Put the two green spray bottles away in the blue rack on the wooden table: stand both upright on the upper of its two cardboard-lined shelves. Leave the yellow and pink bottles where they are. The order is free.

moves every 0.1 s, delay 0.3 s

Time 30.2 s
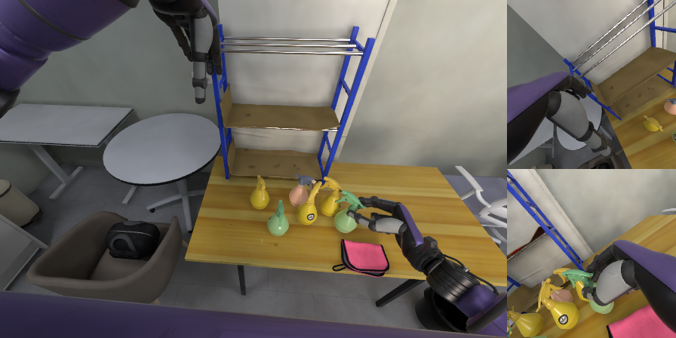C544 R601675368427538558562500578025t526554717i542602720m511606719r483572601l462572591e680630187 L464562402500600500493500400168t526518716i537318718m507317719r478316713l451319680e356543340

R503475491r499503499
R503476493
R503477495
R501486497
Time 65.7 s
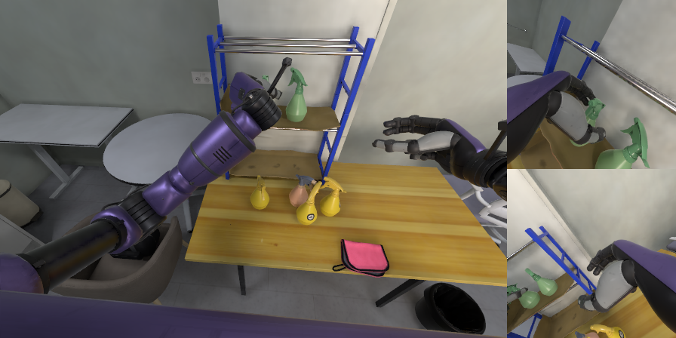C544 R609603390429538559564500577085t526526718i541638720m511638719r483570615l462569604e701601216 L508592456547540579583510446092t526477718i542359719m511359720r483429615l463431604e415629324

R501499497 L496498475e495505496
L495498470
L493498466
L493497464e493509492
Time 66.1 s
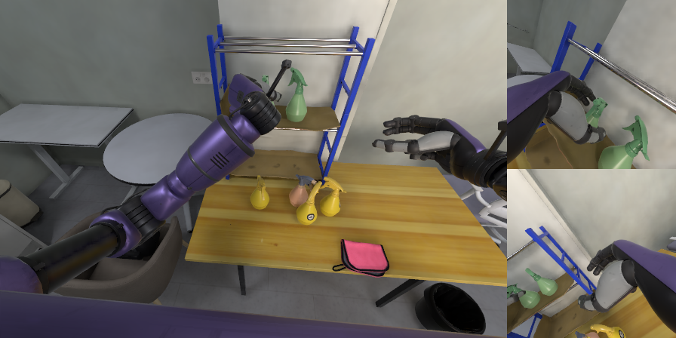C544 R609603390429538559564500577085t526526718i541638720m511638719r483570615l462569604e701601216 L507592448547540579583510446092t526477718i542359719m511359720r483429615l463431604e413632322

L493496464
L491497465
L489498466e490508493
L486497467499502500500
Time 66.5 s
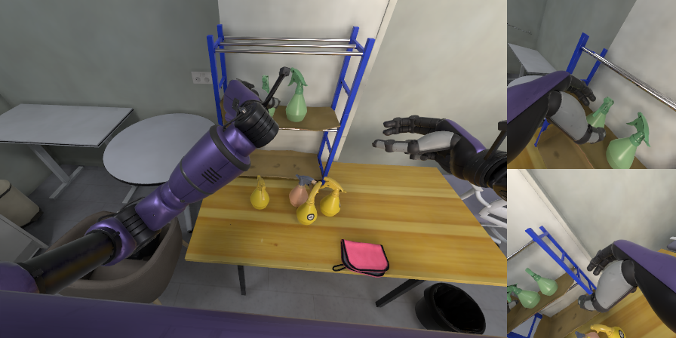C544 R609603390429538559563500577085t526526718i541638720m511638719r483570615l462569604e701601216 L504591431547540579583510446092t527477718i542359719m511359720r483429615l463431604e410637317

L483497469499503499500
L479497470499505498500e473509488
L477499471499506498500
L474499474499507497500
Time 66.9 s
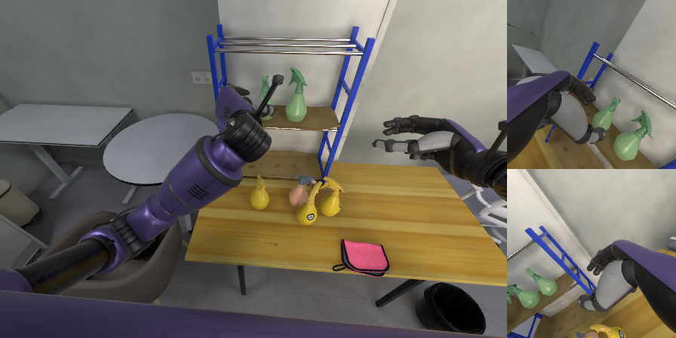C544 R609603390429538559563500577085t526526718i541638720m511638719r483570615l462569604e701601216 L499590419549540578582509444092t527477718i542359719m511359720r483429615l463431604e404641312

L472500477499507497500e460507483
L470500480499507497500
L468499482500506497500e455503481
L469500484500505497500
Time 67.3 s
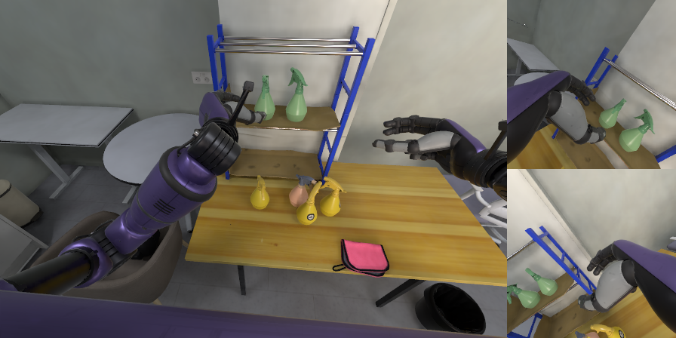C544 R609603390429538559563500577085t526526718i541638720m511638719r483570615l462569604e701601216 L489590408558539572577505436092t527477718i542359719m511359720r483429615l463431604e389646305

L473501487500504498500
L480500490500503499500e470498486
L485500493500502499500
L492499495
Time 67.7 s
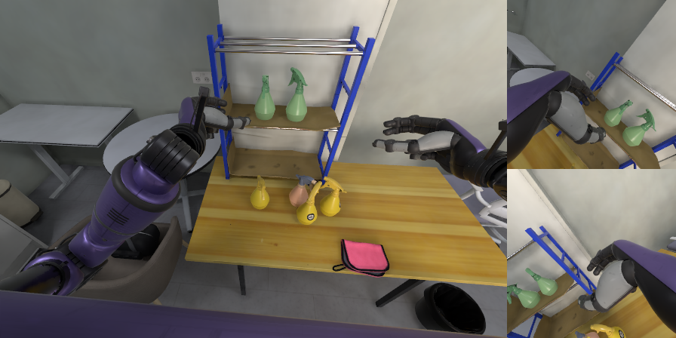C544 R609603390429538559564500577085t526526718i541638720m511638719r483570615l462569604e701601216 L476591400566536565570501429092t527477718i542359719m511359720r483429615l463431604e371647296

L498499497500500500500
hold
hold
L500499499
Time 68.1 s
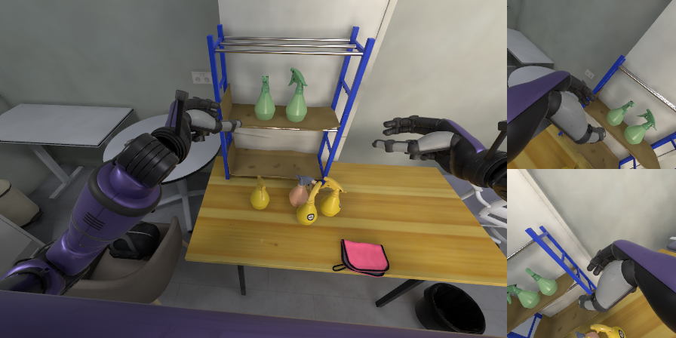C544 R609603390429538559564500577085t526526718i541638720m511638719r483570615l462569604e701601216 L473591399568536564569500427092t527477718i542359719m511359720r483429615l463431604e365647292

hold
hold
L500499499
hold
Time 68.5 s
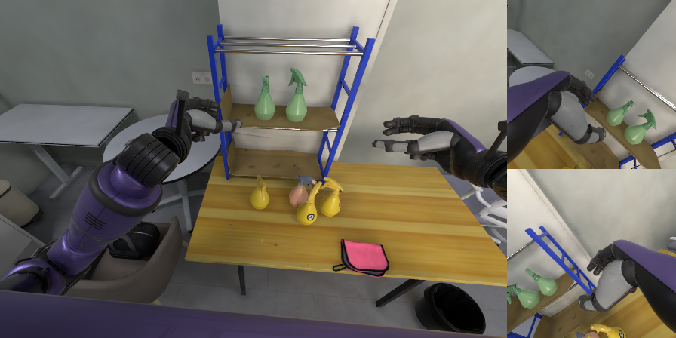C544 R609603390429538559564500577085t526526718i541638720m511638719r483570615l462569604e701601216 L473591399568536564569500427092t527477718i542359719m511359720r483429615l463431604e365647293

hold
hold
hold
hold
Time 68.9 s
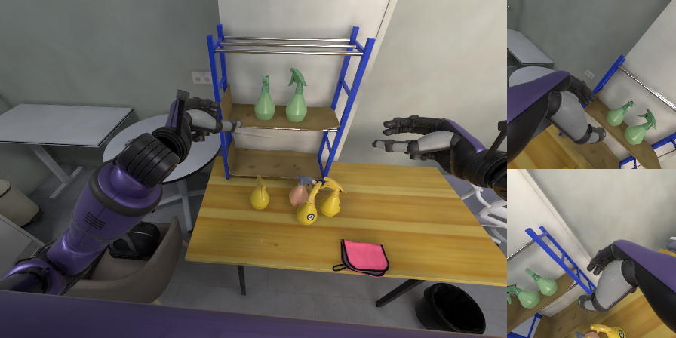C544 R609603390429538559564500577085t526526718i541638720m511638719r483570615l462569604e701601216 L473591399568536564569500428092t527477718i542359719m511359720r483429615l463431604e365647293

hold
hold
hold
hold
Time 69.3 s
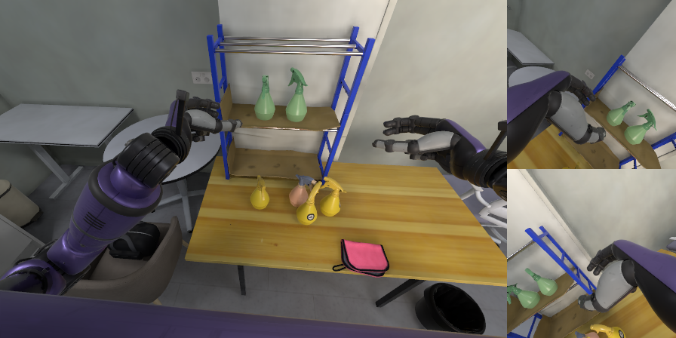C544 R609603390429538559564500577085t526526718i541638720m511638719r483570615l462569604e701601216 L473591399568536564569500428092t527477718i542359719m511359720r483429615l463431604e365647293

done
